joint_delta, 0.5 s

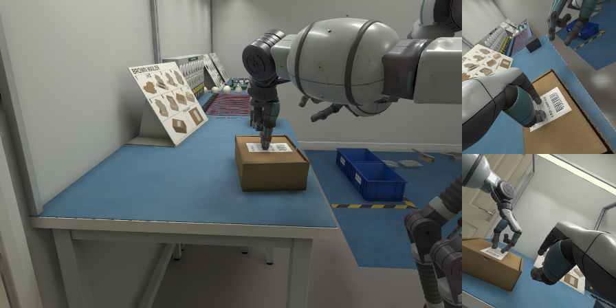R joints 55 36 -72 138 -41 -78 75, 568 25 148, 73 17 -66, 66 5 75, 22, tips 21 29 153, 22 88 155, 9 55 93. L joints 86 51 -65 97 98 -66 -46, 710 181 93, 0 0 -100, -14 99 0, 7, tips 21 -38 153, 23 -77 154, 9 -55 93. Torso joints 449. Base. Camera 739 998 332, 7 -94 -32, -100 -7 0

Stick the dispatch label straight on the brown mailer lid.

R504539501514500534509516t500489500i499510500m500500500 L478532498570484519536502t501501500i499497501m500500500 T499 B500500500
